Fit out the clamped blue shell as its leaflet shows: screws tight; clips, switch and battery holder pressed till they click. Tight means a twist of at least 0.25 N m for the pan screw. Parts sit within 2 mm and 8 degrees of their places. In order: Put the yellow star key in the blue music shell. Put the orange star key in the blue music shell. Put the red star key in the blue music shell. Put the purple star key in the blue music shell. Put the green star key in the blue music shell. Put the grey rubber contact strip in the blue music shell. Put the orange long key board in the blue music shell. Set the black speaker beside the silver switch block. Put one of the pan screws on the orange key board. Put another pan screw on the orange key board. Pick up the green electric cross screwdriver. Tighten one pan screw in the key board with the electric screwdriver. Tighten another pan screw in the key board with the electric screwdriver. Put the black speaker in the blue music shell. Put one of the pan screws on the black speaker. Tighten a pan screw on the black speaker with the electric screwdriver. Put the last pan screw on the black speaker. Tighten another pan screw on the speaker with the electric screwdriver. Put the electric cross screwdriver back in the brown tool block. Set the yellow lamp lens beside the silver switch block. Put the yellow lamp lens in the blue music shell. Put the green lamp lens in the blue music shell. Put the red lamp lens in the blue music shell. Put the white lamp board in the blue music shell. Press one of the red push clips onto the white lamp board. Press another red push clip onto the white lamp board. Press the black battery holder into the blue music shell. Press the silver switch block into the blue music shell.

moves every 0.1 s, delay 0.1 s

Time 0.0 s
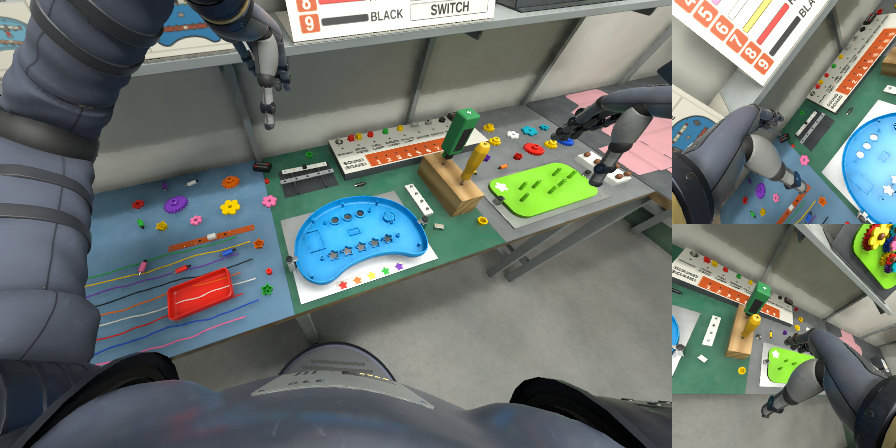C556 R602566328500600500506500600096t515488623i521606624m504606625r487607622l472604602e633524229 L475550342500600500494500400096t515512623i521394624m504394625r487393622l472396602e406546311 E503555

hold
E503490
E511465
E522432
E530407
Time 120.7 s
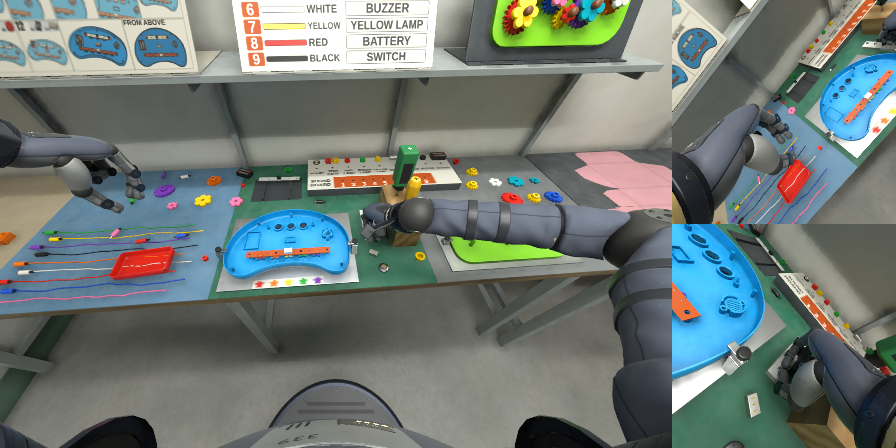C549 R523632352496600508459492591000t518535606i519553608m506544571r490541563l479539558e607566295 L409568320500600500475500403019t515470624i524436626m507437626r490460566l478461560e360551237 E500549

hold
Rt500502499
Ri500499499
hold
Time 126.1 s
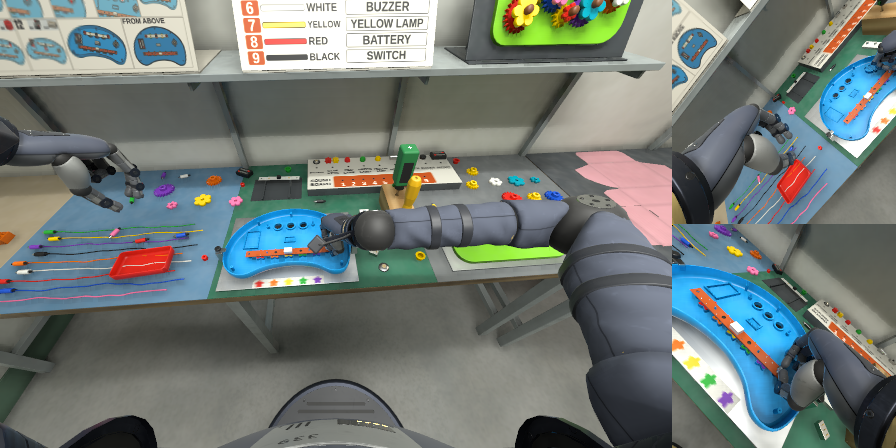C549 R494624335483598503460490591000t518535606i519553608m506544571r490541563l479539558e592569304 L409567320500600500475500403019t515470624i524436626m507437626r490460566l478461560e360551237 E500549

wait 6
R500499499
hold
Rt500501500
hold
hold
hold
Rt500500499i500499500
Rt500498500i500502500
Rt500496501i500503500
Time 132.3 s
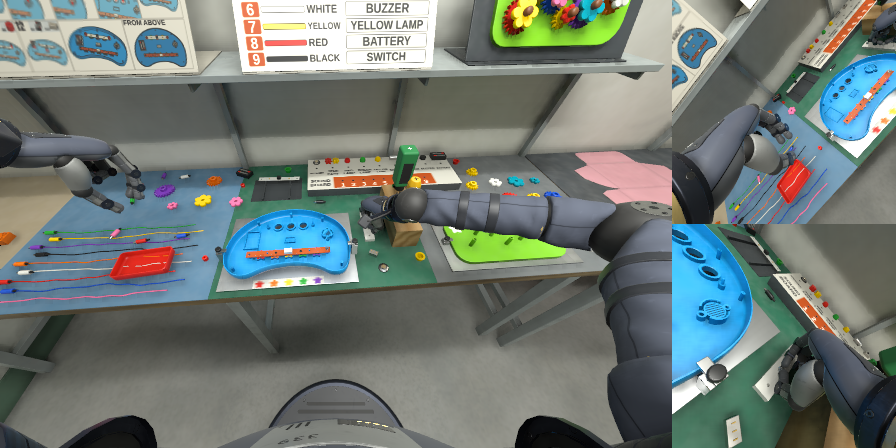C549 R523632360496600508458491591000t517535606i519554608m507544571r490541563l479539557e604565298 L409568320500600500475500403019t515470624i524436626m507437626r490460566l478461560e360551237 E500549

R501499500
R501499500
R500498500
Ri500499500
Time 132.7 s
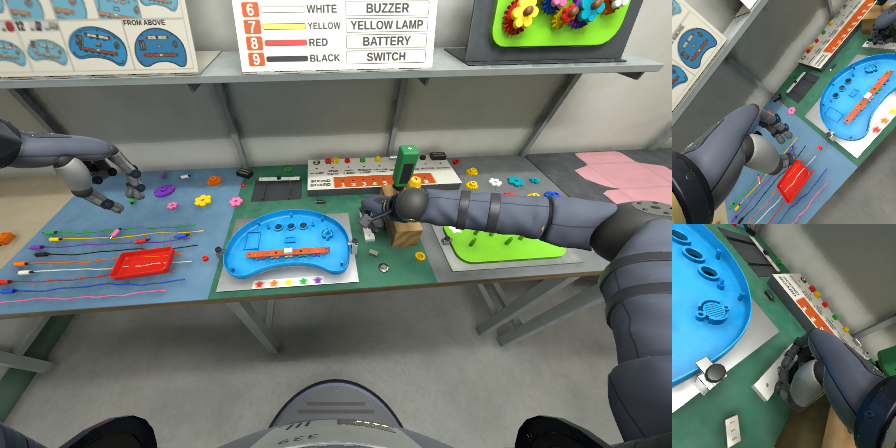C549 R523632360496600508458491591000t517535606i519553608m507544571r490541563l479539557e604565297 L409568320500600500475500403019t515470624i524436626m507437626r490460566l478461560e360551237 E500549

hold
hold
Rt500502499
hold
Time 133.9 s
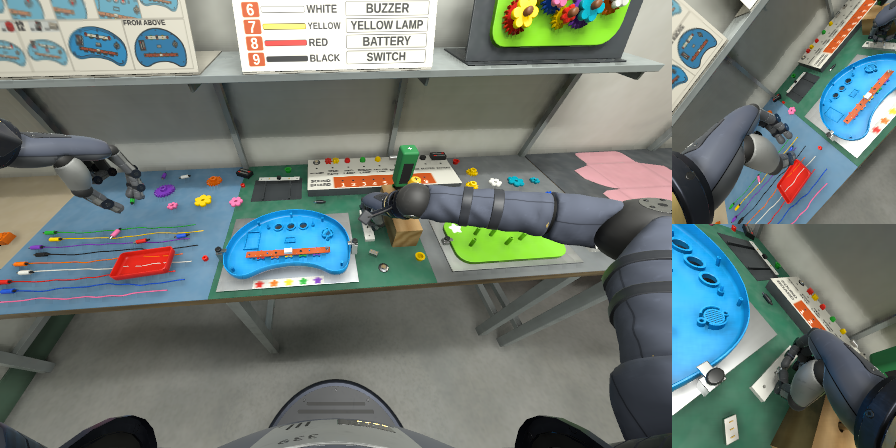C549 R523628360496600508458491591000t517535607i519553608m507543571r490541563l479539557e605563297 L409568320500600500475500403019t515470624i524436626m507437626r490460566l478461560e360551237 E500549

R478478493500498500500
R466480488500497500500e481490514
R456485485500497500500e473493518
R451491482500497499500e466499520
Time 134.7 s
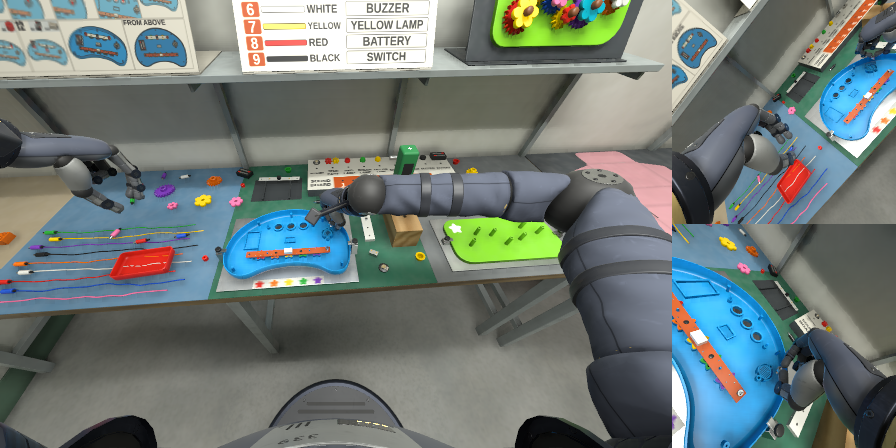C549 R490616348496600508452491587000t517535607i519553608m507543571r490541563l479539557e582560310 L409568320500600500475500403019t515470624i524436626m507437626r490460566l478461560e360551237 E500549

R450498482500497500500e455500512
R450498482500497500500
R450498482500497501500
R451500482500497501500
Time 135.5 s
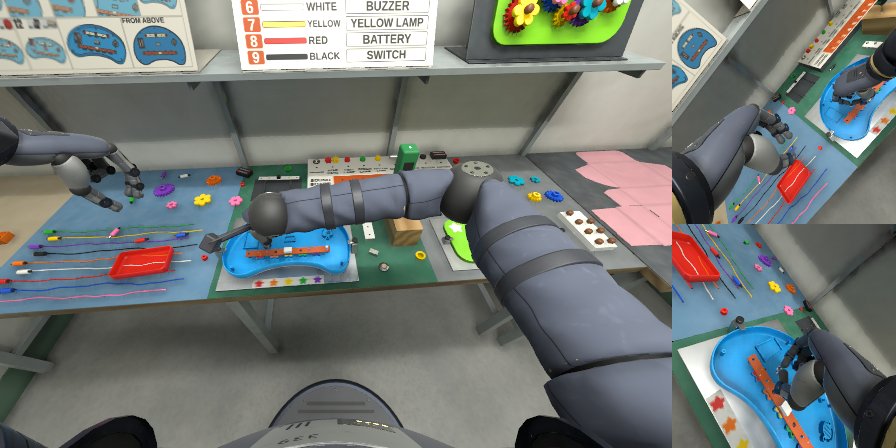C549 R451616334496600507445492583000t517535607i519553608m507543571r490541563l479539557e548562314 L409567320500600500475500403019t515470624i524436626m507437626r490460566l478461560e360551237 E500549

R487514495501499501500e488528493
R494511499
R497507499
hold
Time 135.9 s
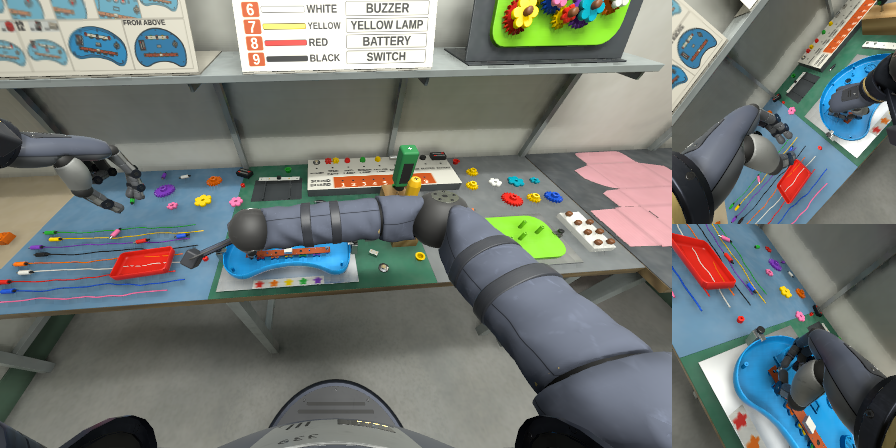C549 R443622331495600507444491582000t517535607i519553608m507543571r490541563l479539557e541573311 L409568320500600500475500403019t515470624i524436626m507437626r490460566l478461560e360551237 E500549

hold
R501500500
hold
hold
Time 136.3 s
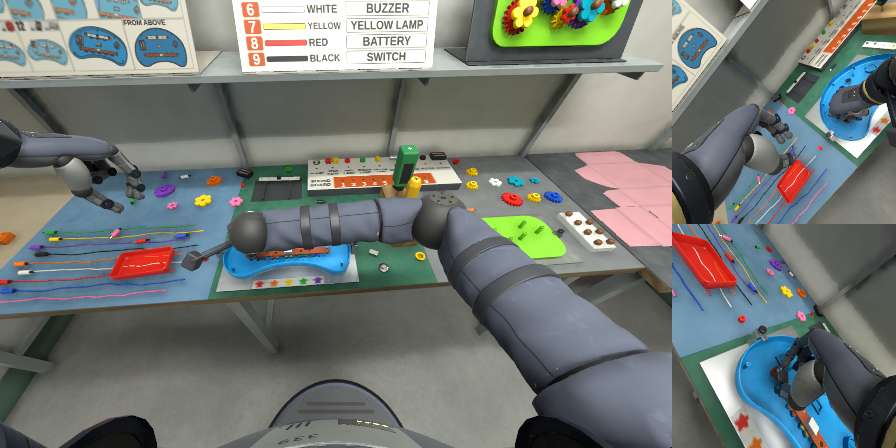C549 R443623331495600508444491582000t517535607i519553608m507543571r490541563l479539557e541573312 L409568320500600500475500403019t515470624i524436626m507437626r490460566l478461560e360551237 E500549

hold
R501500501497500504500
R501501502495500507500
R502501503494500509500
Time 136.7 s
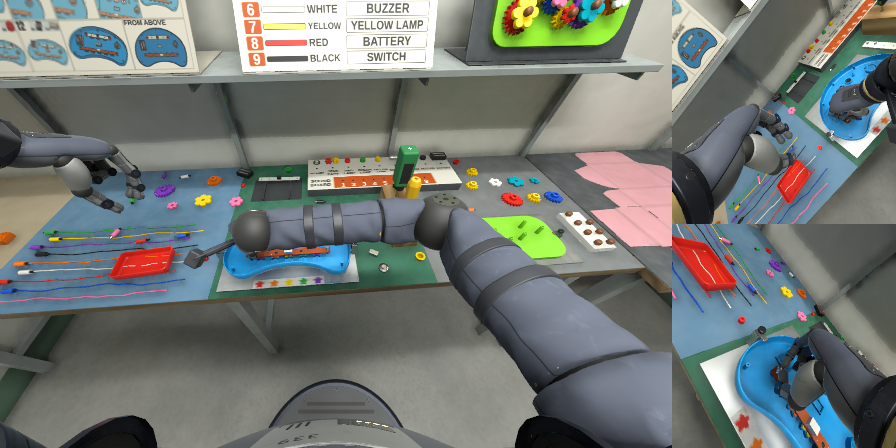C549 R443623332490599504444491582000t517535607i519553608m507543571r490541563l479539557e544575312 L409568320500600500475500403019t515470624i524436626m507437626r490460566l478461560e360551237 E500549

R502501502495500509500
R501500501497500506500
hold
hold
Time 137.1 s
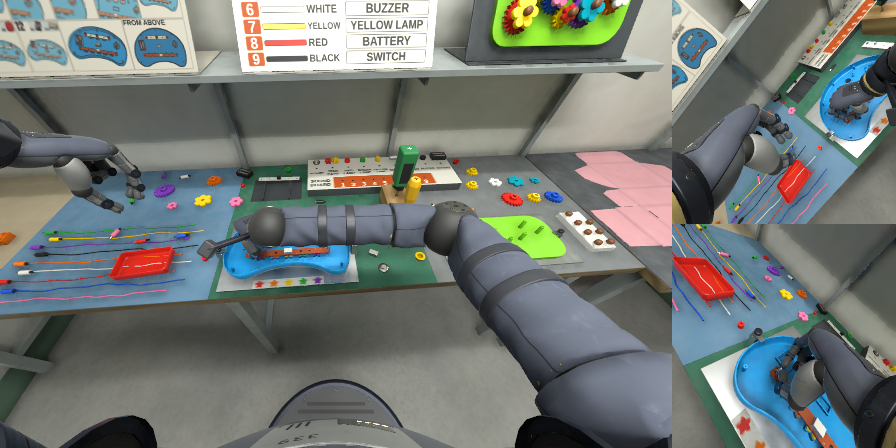C549 R443623332481598499445490583000t517535607i519553608m507543571r490541563l479539557e548578311 L409568320500600500475500403019t515470624i524436626m507437626r490460566l478461560e360551237 E500549

hold
R501500500
hold
hold
hold
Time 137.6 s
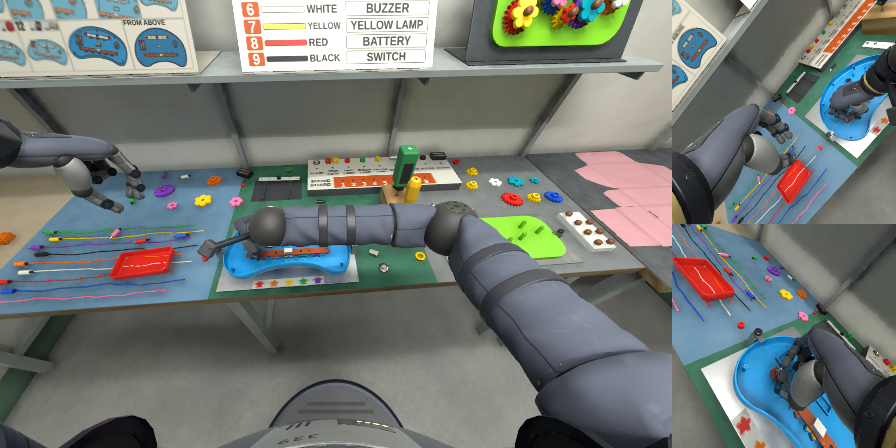C549 R444623332481598499445490583000t517535607i519553608m507543571r490541563l479539557e548578311 L409568320500600500475500403019t515470624i524436626m507437626r490460566l478461560e360551237 E500549

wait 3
R500501500
hold
R500502499
R500502499
hold
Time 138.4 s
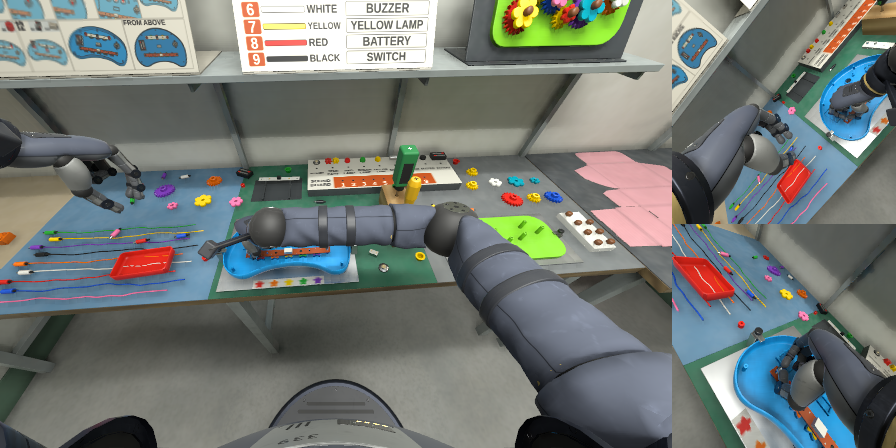C549 R444624332481598499445490583000t517535607i519553608m507543571r490541563l479539557e548578311 L409568320500600500475500403019t515470624i524436626m507437626r490460566l478461560e360551237 E500549

R500502500
R500503500
hold
R500501499
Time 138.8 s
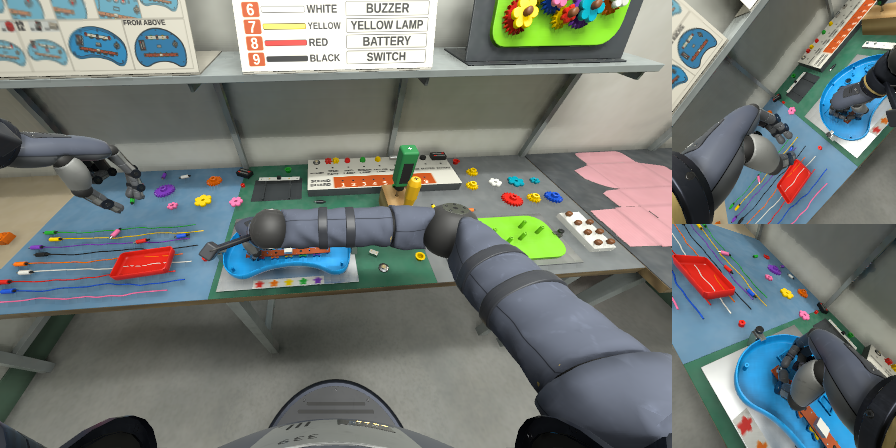C549 R444625332481598499445490583000t517535607i519553608m507543571r490541563l479539557e548579311 L409568320500600500475500403019t515470624i524436626m507437626r490460566l478461560e360551237 E500549

R500501499
hold
Rt500502500
hold
hold
Rt501501499
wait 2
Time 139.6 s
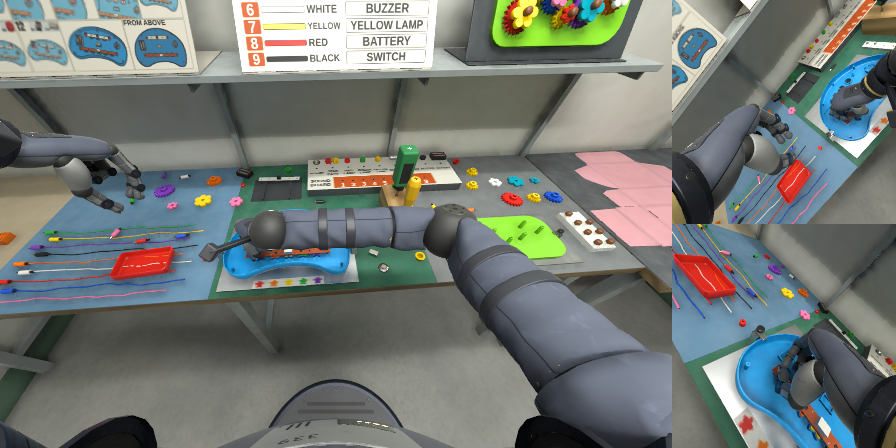C549 R444625332481598499445490583000t518536606i519552607m507543571r490541563l479539557e548579311 L409568320500600500475500403019t515470624i524436626m507437626r490460566l478461560e360551237 E500549

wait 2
Rt500500499i500502500m500500501r500500501
Rt500497501i499507501m500500502r500500502l500500501
Rt500495502i499510501l500500502
Rt500496500i499509500m499500502r500500502
Ri499505500
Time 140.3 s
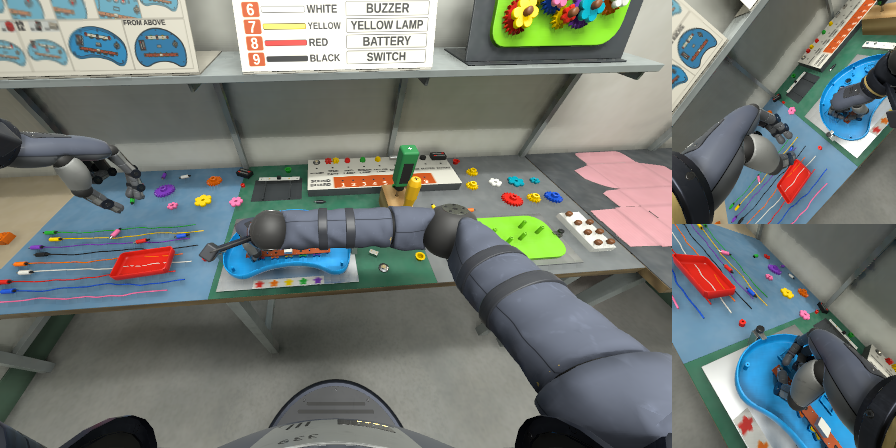C549 R444625332481598499445490583004t517532608i518559608m507543573r490541565l478539559e548579311 L409568320500600500475500403019t515470624i524436626m507437626r490460566l478461560e360551237 E500549

Rm500500501
hold
R500499500
R500494500
R502487500
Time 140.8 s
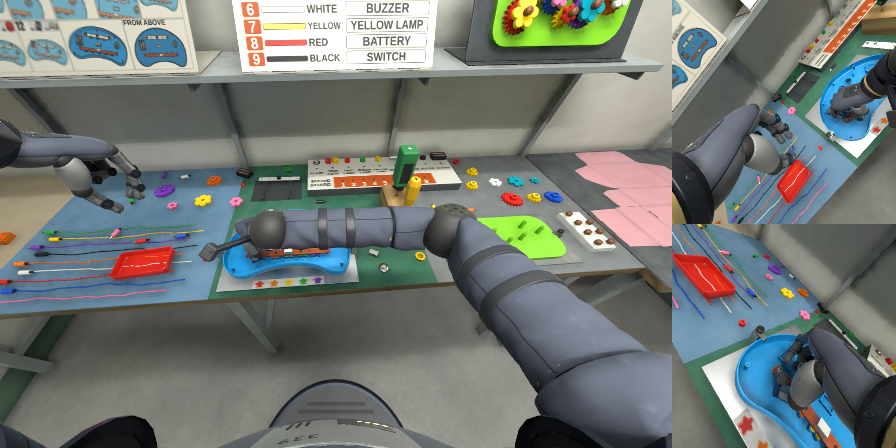C549 R443624332481598499445490583006t517531606i518563608m507543574r490540566l478539559e548578311 L409568320500600500475500403019t515470624i524436626m507437626r490460566l478461560e360551237 E500549

R508479503500502498500
R517474508500504497500
R527474512500505497500e517480506
R534478515500505496500e523481505
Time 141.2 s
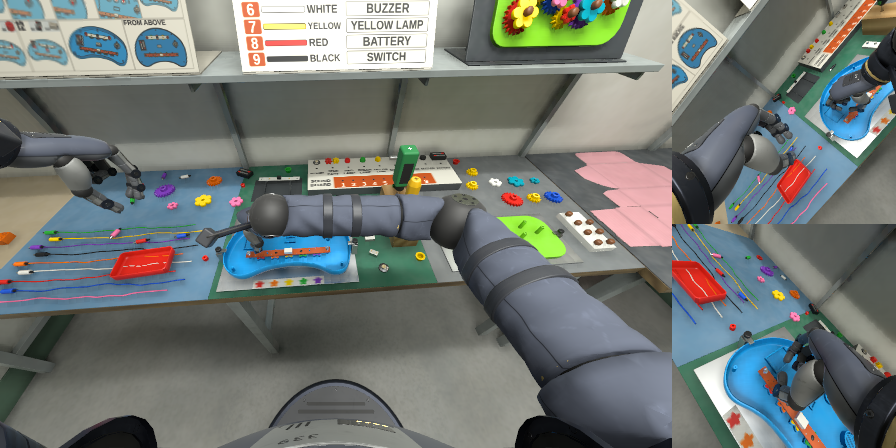C549 R449616334484599500448492585006t518531606i518563608m507543574r490540566l478539559e550574312 L409568320500600500475500403019t515470624i524436626m507437626r490460566l478461560e360551237 E500549

R537480518499506496500e524482504
R538483519499506496500
R538484519500505495500
R537484519500505495500
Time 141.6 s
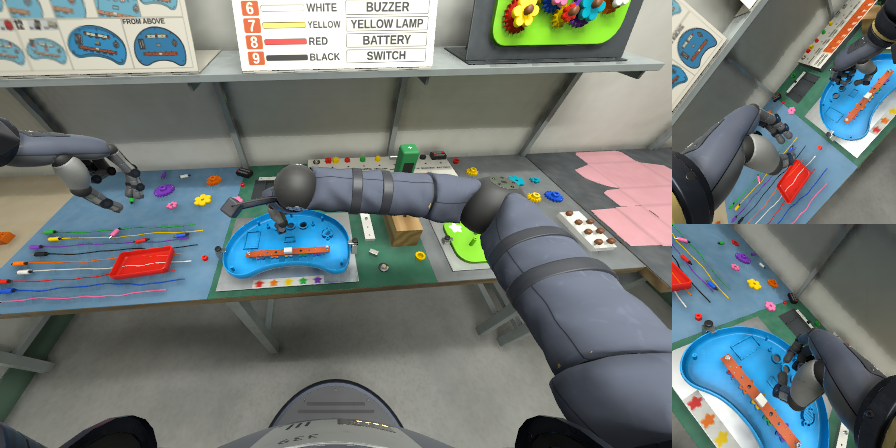C549 R465607342490599501455495589006t517531606i518563608m507543574r490540566l478539559e560567314 L409568320500600500475500403019t515470624i524436626m507437626r490460566l478461560e360551237 E500549

R539485519499506496500
R540485518499506496500
R538487516499505496500e525487496
R532488514500504496500e521488496
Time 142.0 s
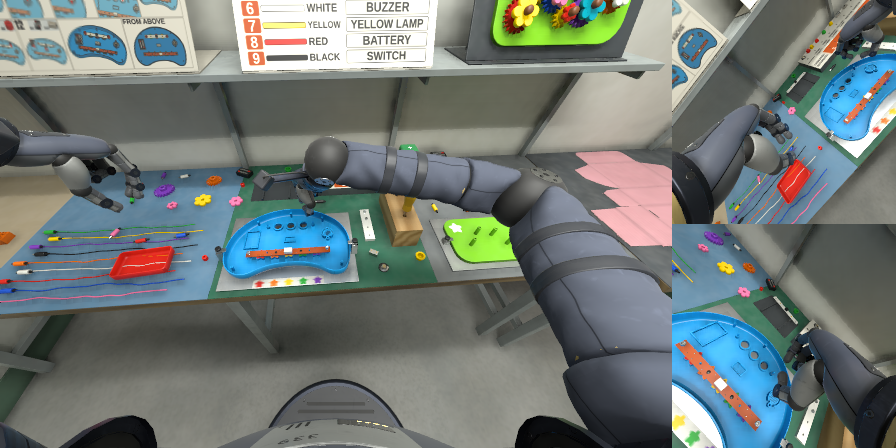C549 R483600350496600500463499593006t517531606i518563608m507543574r490540566l478539559e574561312 L409568320500600500475500403019t515470624i524436626m507437626r490460566l478461560e360551237 E500549

R524490511500504497500e514491497
R517493508499503498500e509494498
R511495506
R506497504500501499500
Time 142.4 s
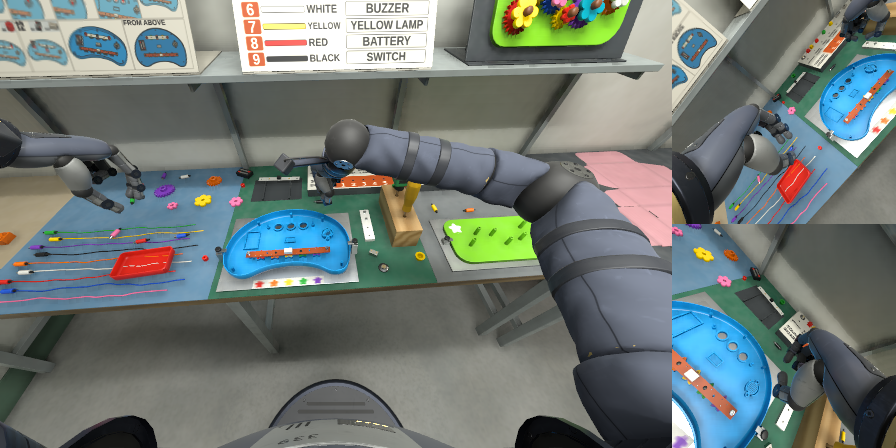C549 R492597354499600500467500594006t517531606i518563608m507543574r490540566l478539559e579558311 L409568320500600500475500403019t515470624i524436626m507437626r490460566l478461560e360551237 E500549

R503499502
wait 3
Rt500499502i500501502m500500501
Rt501492510i499510511m499501512r500500503l501499501
Rt501481517i498525517m498510532r500501525l502497513
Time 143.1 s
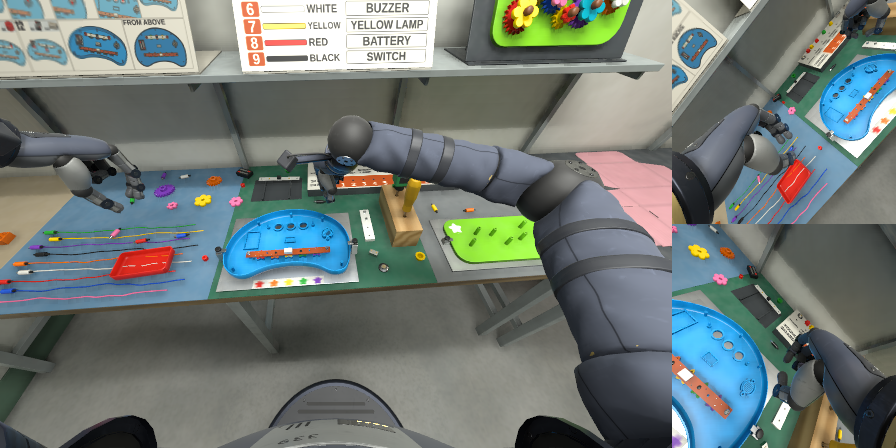C549 R492597354500600500467500595007t517531607i518563609m507543575r490540566l478539559e579558311 L409568320500600500475500403019t515470624i524436626m507437626r490460566l478461560e360551237 E500549

Rt499464516i501536514m497538547r497527551l499509538
Rt500465508i503529506m498559538r496558551l494540547
Rt497476500i505517499m499553519r498560530l491566529
Ri503507498m501526502r501542506l494556506
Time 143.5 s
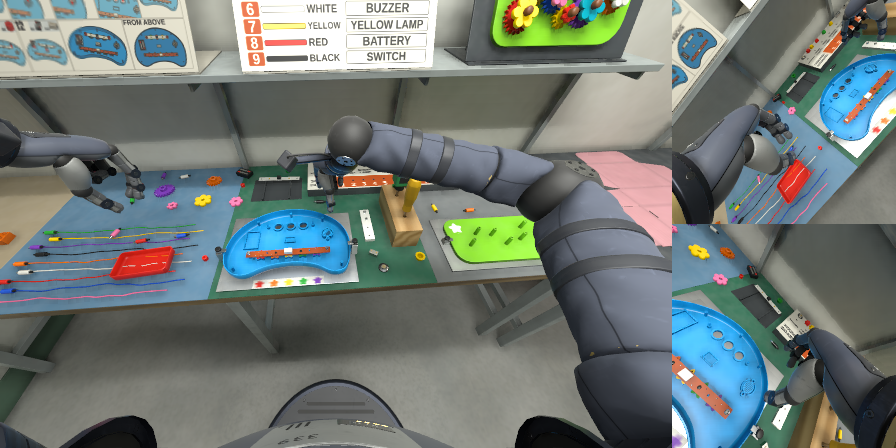C549 R492597354500600500467500595085t518494625i518601626m503587626r486577622l476559606e579558311 L409568320500600500475500403019t515470624i524436626m507437626r490460566l478461560e360551237 E500549

Rt498497499i502504499m501510499l499527495
Rr500508498l500509495
hold
Rt500502501i500497501m500497500r500499499l500498501
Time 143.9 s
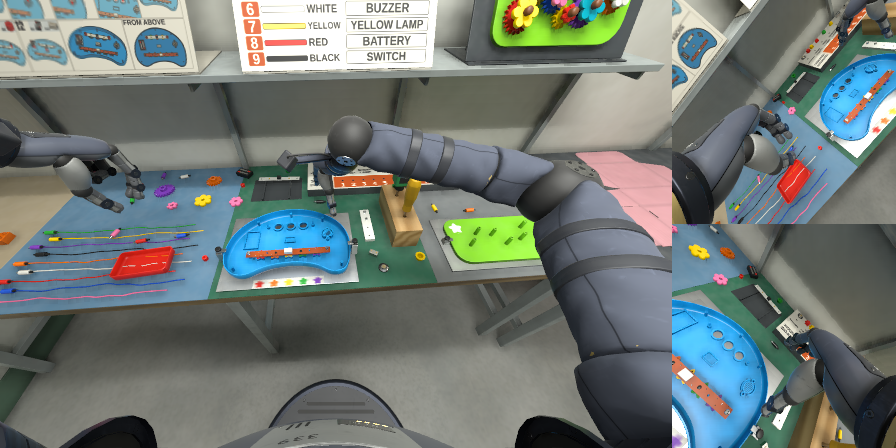C549 R492597354500600500467500595096t515488623i521606624m504605625r488605622l472601604e579558311 L409568320500600500475500403019t515470624i524436626m507437626r490460566l478461560e360551237 E500549

R504497501t500510501i500489501m500488500r500489500l500491504
R510493504500501500500t500512501i500489501r500487500l500489505
R519487508500503500500t500513501i500488500m500488500r500487500l500495502
R526482512500504500500i500496500m500495500r500494500l500498501
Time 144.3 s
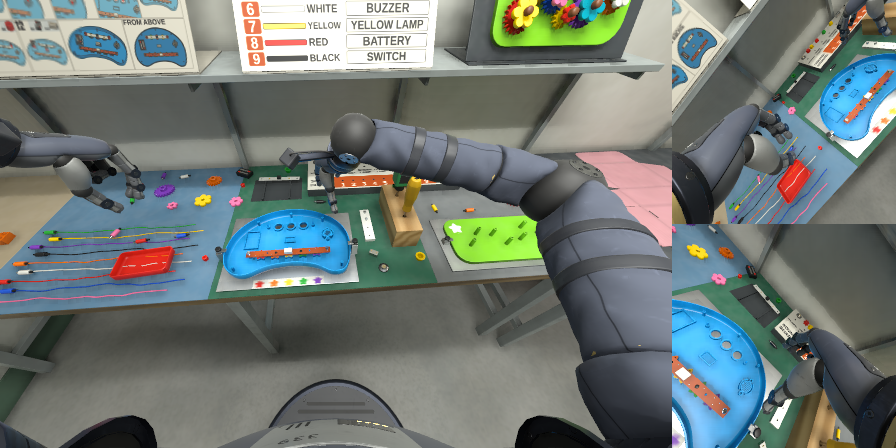C549 R495595356500600500468500595083t515497624i521595625m504595625r488595621l473590609e582556310 L409568320500600500475500403019t515470624i524436626m507437626r490460566l478461560e360551237 E500549

R531478514500505500500i500495500m500495500r500495500
R535476515500505500500t499502498i500496500m500496500r500497500
R537476515500505500500t500495500i500497500m500498500e520487491
R537476516500505500500t500499500m500499500e518485491
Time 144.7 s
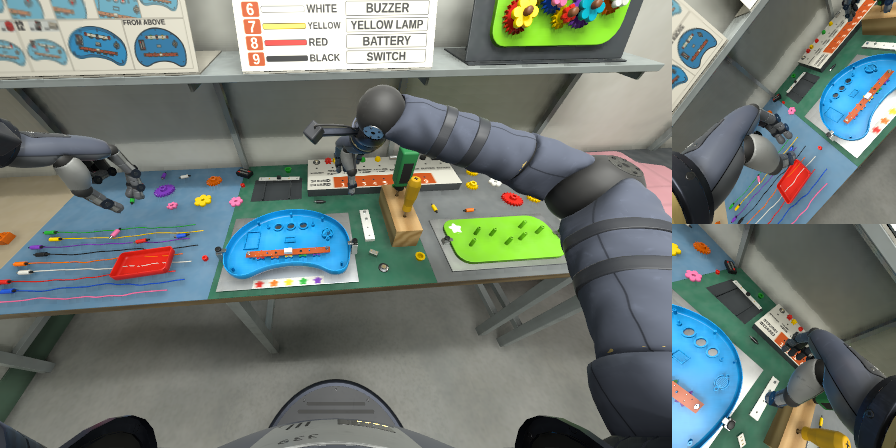C549 R507587361500600500474500597070t515504625i521589625m504589625r488589621l473590609e588554308 L409568320500600500475500403019t515470624i524436626m507437626r490460566l478461560e360551237 E500549

R536477517500505500500t500501500i500499500
R535478517500505500500
R535478516500506500500
R535478515500506500500t500499500
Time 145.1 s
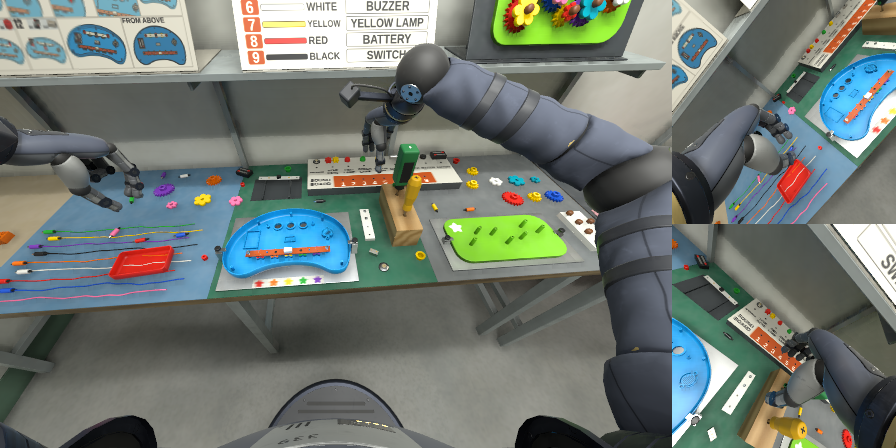C549 R524575369500600500483500599068t515505625i521588625m504588625r488588621l473590609e596547303 L409567320500600500475500403019t515470624i524436626m507437626r490460566l478461560e360551237 E500549

R534482515500505500500t500500499i500499500m500499500
R532486516500504500500
R525495513500504499500t500501500i500499500
R516503509t500502500i500501500
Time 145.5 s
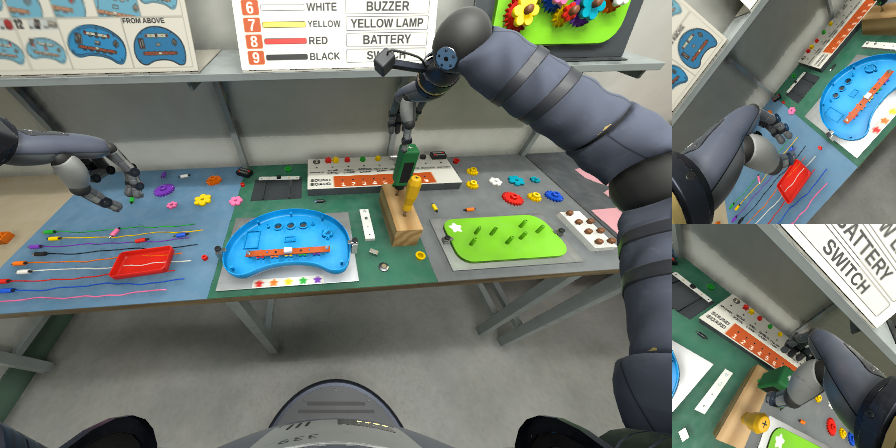C549 R537568375499600500489500599067t515505624i521587625m504587625r488588621l473590609e599545302 L409567320500600500475500403019t515470624i524436626m507437626r490460566l478461560e360551237 E500549

R508507504i500501500
R503506502501501500500t500501500
R500504500
hold
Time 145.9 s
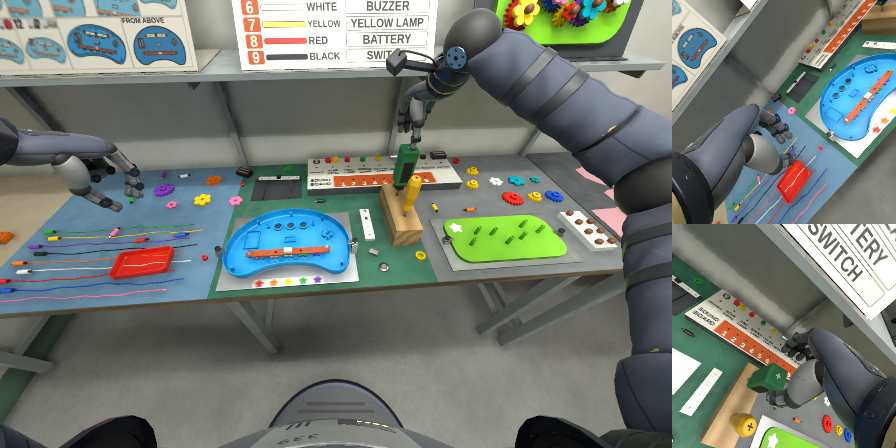C549 R542570377500600500492500600066t515506624i521587625m504587625r488588621l473590609e601547301 L409567320500600500475500403019t515470624i524436626m507437626r490460566l478461560e360551237 E500549

hold
hold
hold
R501506499
R501512499e505503497
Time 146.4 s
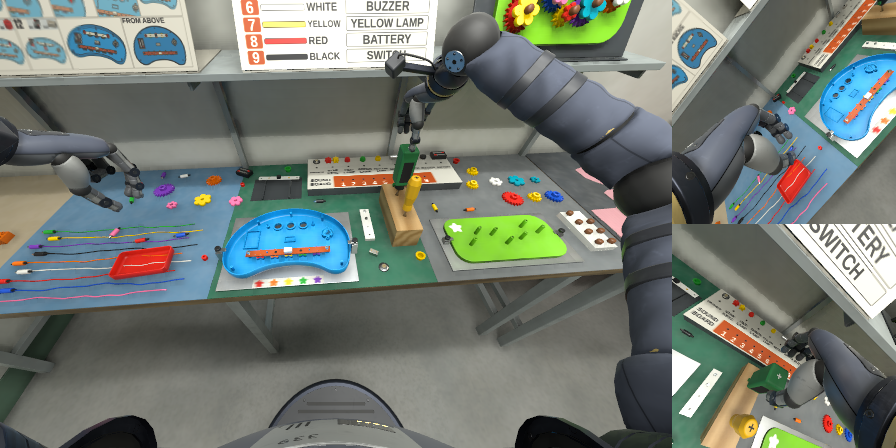C549 R541571377500600500492500600066t515506624i521588625m504587625r488588621l473590609e601547301 L409567320500600500475500403019t515470624i524436626m507437626r490460566l478461560e360551237 E500549

R501521500
R501526500
R501524500
R501516500
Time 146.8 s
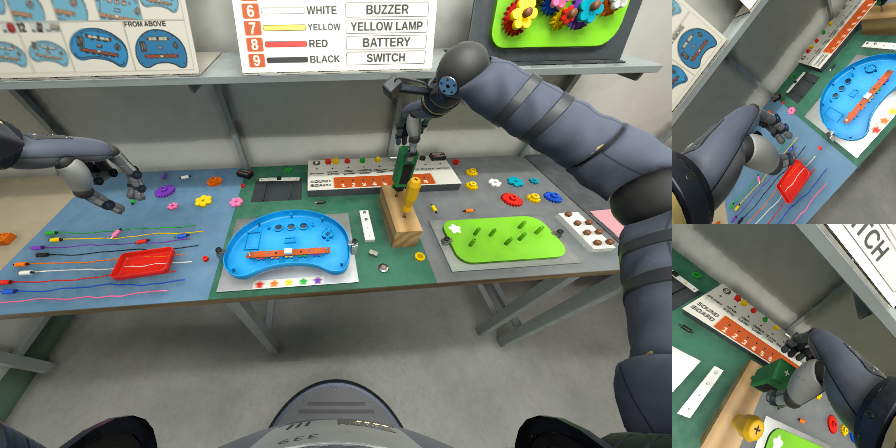C549 R542581377500600500492500600066t515506624i521588625m504587625r488588621l473590609e603552300 L409568320500600500475500403019t515470624i524436626m507437626r490460566l478461560e360551236 E500549

R500510499
R500506499
R500503500
hold
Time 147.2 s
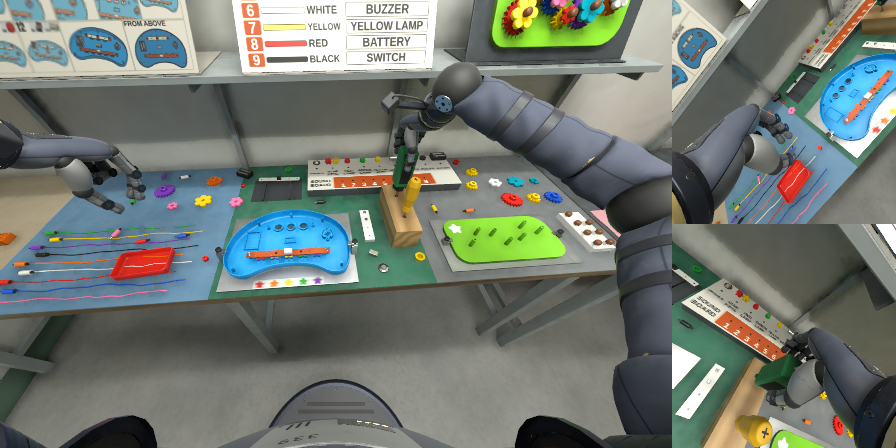C549 R542585377500600500492500600066t515506624i521588625m504587625r488588621l473590609e603554299 L409568320500600500475500403019t515470624i524436626m507437626r490460566l478461560e360551236 E500549

hold
hold
Rt500505500i500495500m500495500r500495500l500496500
hold
Rt500505500i500495500m500495500r500495500l500496500
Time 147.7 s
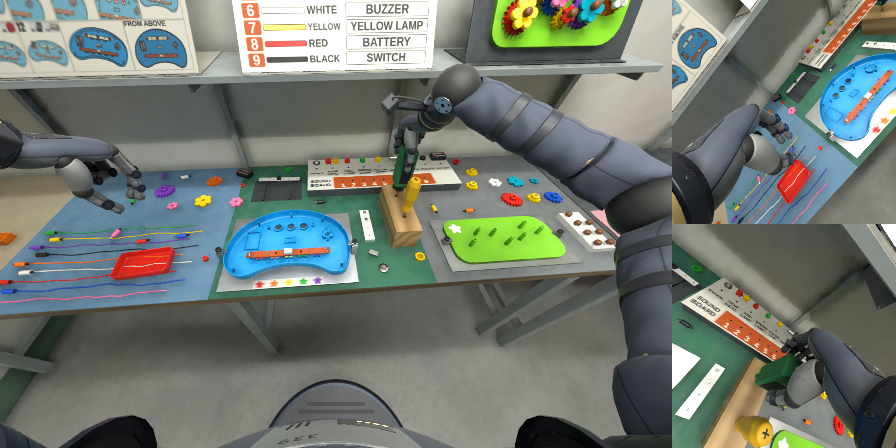C549 R542585377500600500492500600065t515507624i521587625m504586625r488587621l473588609e603554299 L409568320500600500475500403019t515470624i524436626m507437626r490460566l478461560e360551236 E500549

Rt500505500i500495500m500495500r500495500l500496500
Ri500495500m499495500r500495500l500495500
Rt500504500i500495500m499495500r500495500
Rt500504500i500495500m500495500r500495500l500496500
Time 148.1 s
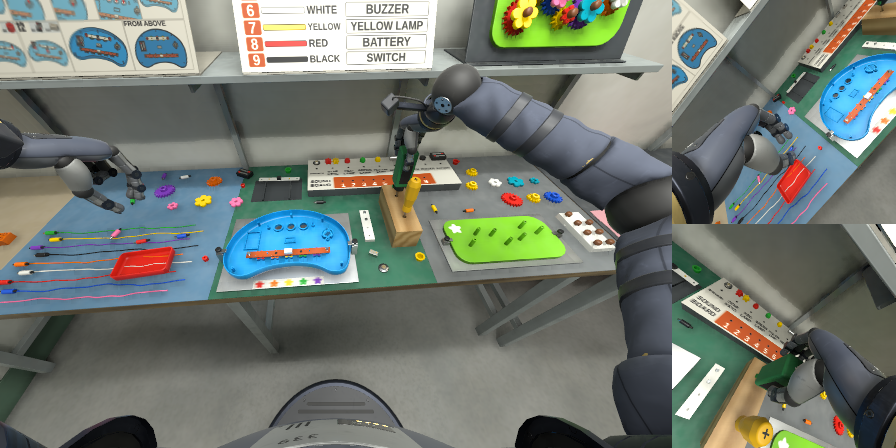C549 R542585377500600500492500600051t515513624i521580625m504579625r488580621l473582609e603554299 L409568320500600500475500403019t515470624i524436626m507437626r490460566l478461560e360551236 E500549

Rt500504500i500495500m500495500r500495500l500496500
Rt500504500i500495500m500495500r500495500l500496500
Rt500504500i500495500m500495500r500495500l500496500
Rt500504500i500495500m500498500r500495500l500496500
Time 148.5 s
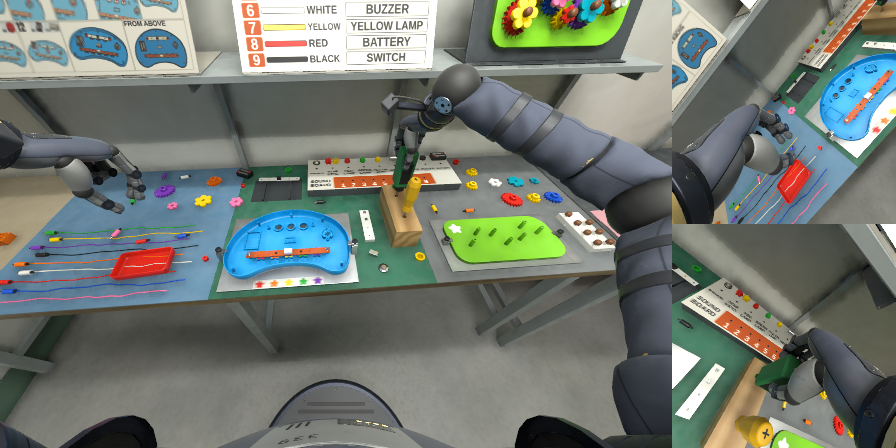C549 R542585377500600500492500600041t515518624i521573625m504573626r488574621l473576609e603554299 L409568320500600500475500403019t515470624i524436626m507437626r490460566l478461560e360551236 E500549

Rt500508499i500496499m500498499r500494500l500493500
Rt502525494i500489497m500494498r500498500
Rt503540485i500481494m500490496r500495499
Rt504544482i499478493m501488496r500494498l500499500
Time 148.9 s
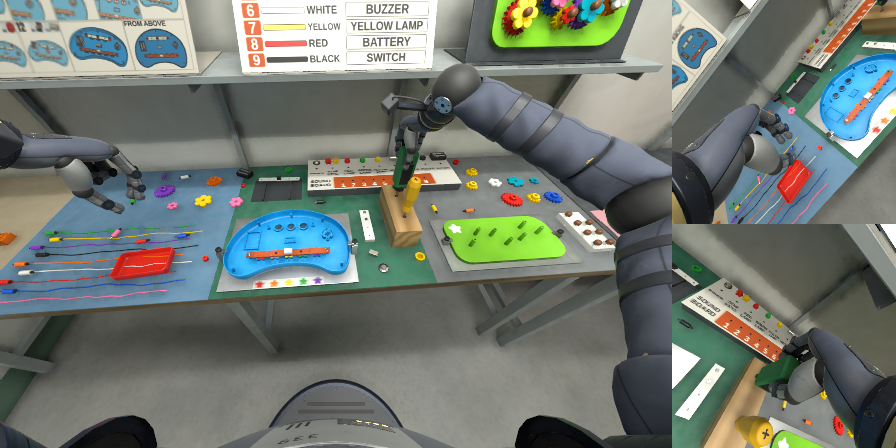C549 R542585377500600500492500600037t516520624i521572625m504572625r488571622l473570609e603554299 L409568320500600500475500403019t515470624i524436626m507437626r490460566l478461560e360551236 E500549

Rt503543482i499475492m501486495l500498500
R500497500t503542483m501486496
R500492500
R500484500
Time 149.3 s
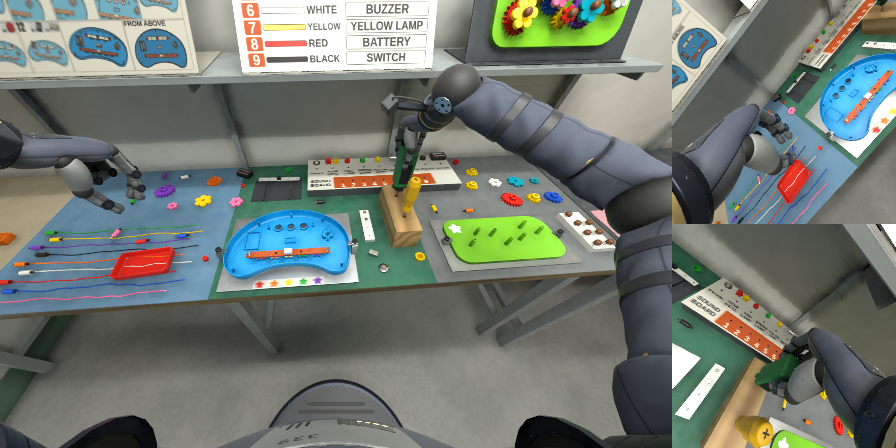C549 R542585377500600500492500600035t517521624i520572625m504571625r487570621l472568609e603553299 L409568320500600500475500403019t515470624i524436626m507437626r490460566l478461560e360551236 E500549

R500474499
R500466499500500500500
R501461499e495481502
R500465499e494480502
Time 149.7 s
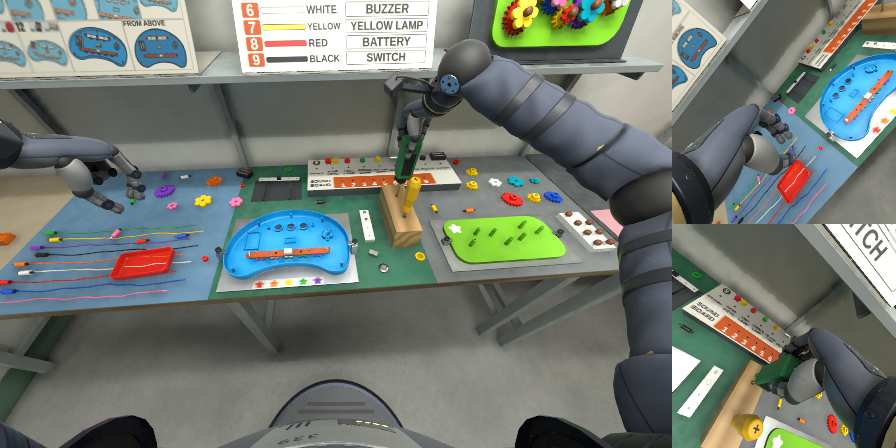C549 R542576377500600500492500600035t517521624i520572625m504571625r487570621l472568609e602550300 L409568320500600500475500403019t515470624i524436626m507437626r490460566l478461560e360551236 E500549

R498474499t501542482r501494499
R492483494
R482486486
R473489478
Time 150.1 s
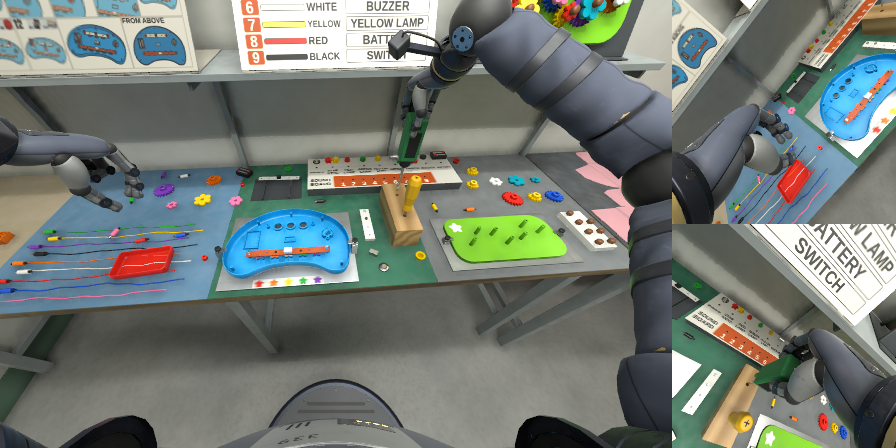C549 R541564376500600500492500600035t517521624i520572625m504571625r487571622l472568609e600543301 L409567320500600500475500403019t515470624i524436626m507437626r490460566l478461560e360551237 E500549

R467491472
R465496470
R463499469
R463501469e486493507
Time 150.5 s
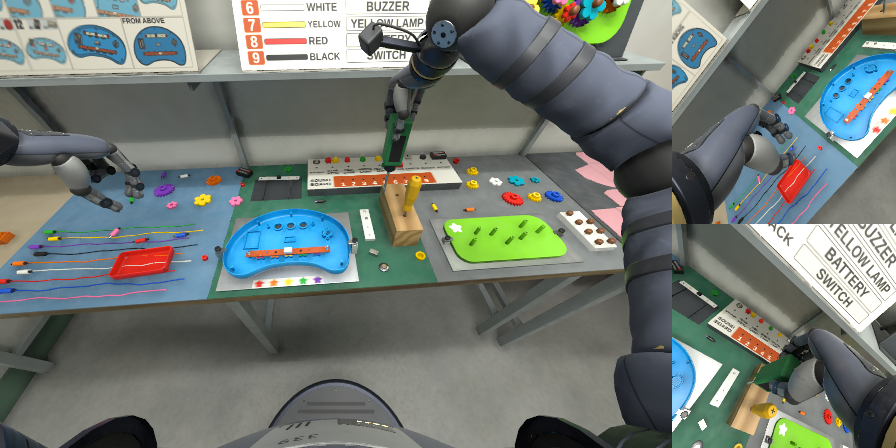C549 R526561363500600500492500600035t517521624i520572625m504571626r487571622l472568609e595540304 L409567320500600500475500403019t515470624i524436626m507437626r490460566l478461560e360551237 E500549

R464501469e483493508
R464501470e479493509
R464502470t500542482r501493498e477494509
R464503471e475494509
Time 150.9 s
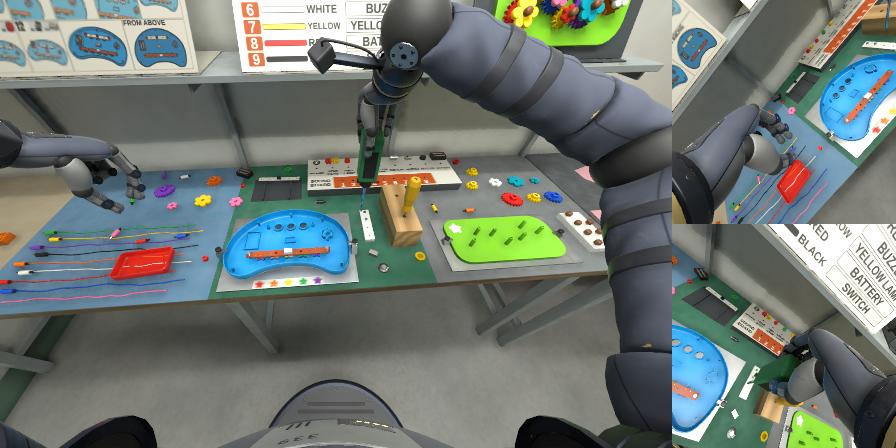C549 R510562350500600500492500600035t517521624i520572625m504571626r488571622l472567609e586538307 L409568320500600500475500403019t515470624i524436626m507437626r490460566l478461560e360551237 E500549

R464506470e473496509
R466508472e473497508
R469510475e474498507
R477512481
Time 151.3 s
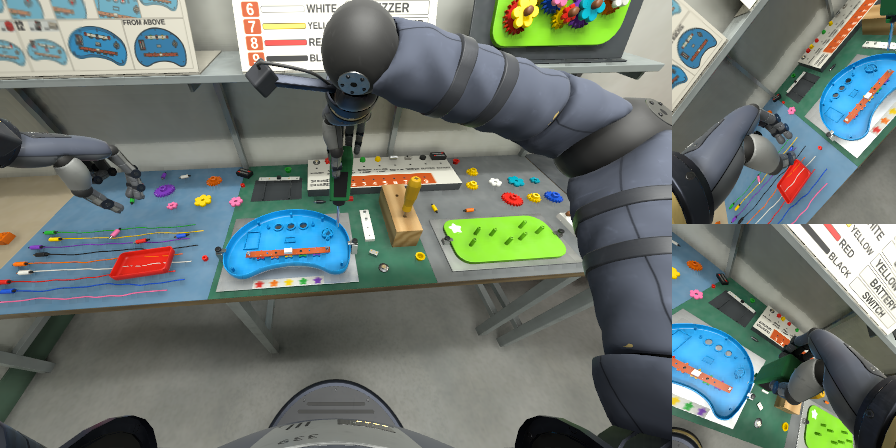C549 R495565338500600500492500600035t516521624i520572625m504572626r488571622l472567609e575536311 L409568320500600500475500403019t515470624i524436626m507437626r490460566l478461560e360551237 E500549

R487514489
R496513495
R500509499
R501504500
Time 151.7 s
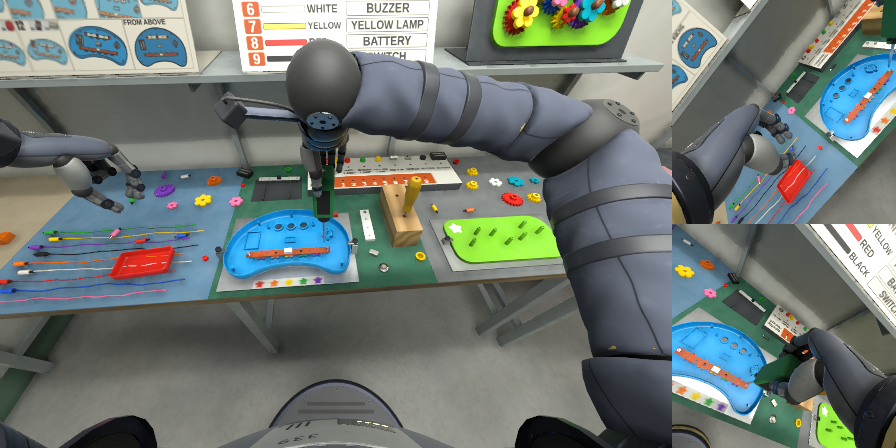C549 R490571334500600500492500600035t516521624i520572625m504572626r488571622l472567609e572539312 L409568320500600500475500403019t515470624i524436626m507437626r490460566l478461560e360551237 E500549

hold
hold
hold
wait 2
R501501500499500499500
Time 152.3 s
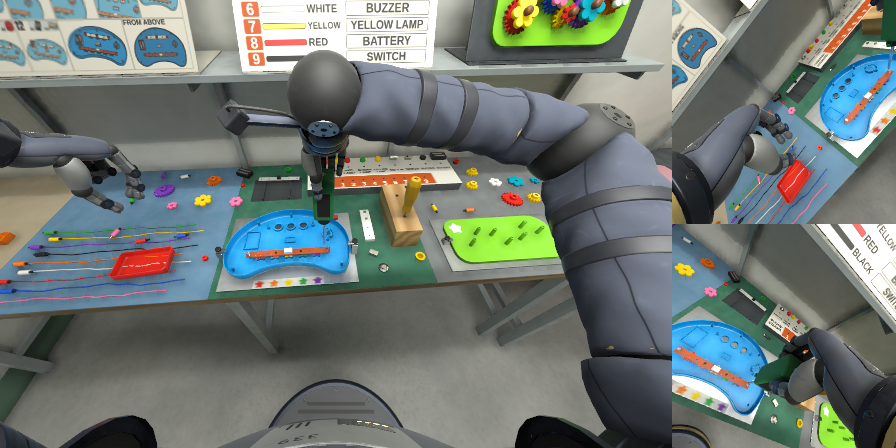C549 R490572334500600500492500600035t516521624i520572625m504572626r488571622l472567609e572539312 L409568320500600500475500403019t515470624i524436626m507437626r490460566l478461560e360551237 E500549

R501503500499500498500
R501502500
R501500500500500499500
R501501499
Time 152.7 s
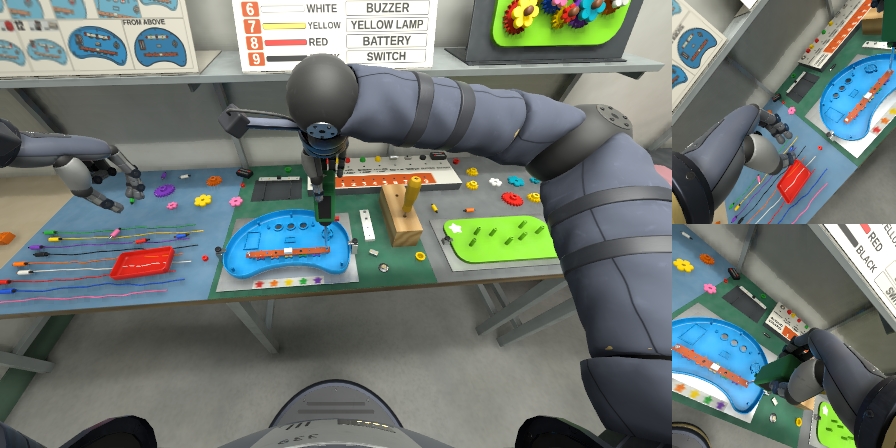C549 R491573334502600499492501600035t516521624i520572625m504572626r488571622l472567609e572539312 L409568320500600500475500403019t515470624i524436626m507437626r490460566l478461560e360551237 E500549

R500502499
R500503500
R500502500
R500501500t500542482
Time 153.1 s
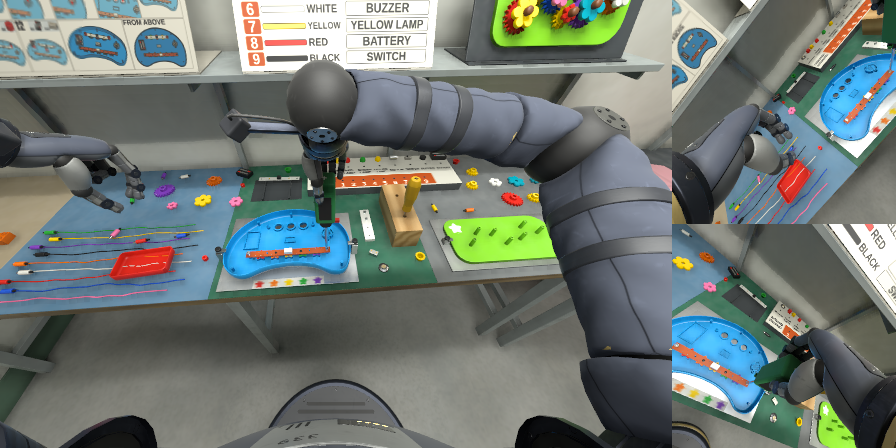C549 R491575334502600499492501600035t516521624i520572625m504572626r488571622l472567609e572540312 L409568320500600500475500403019t515470624i524436626m507437626r490460566l478461560e360551237 E500549

R500500499
hold
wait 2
R501500500
R501503500
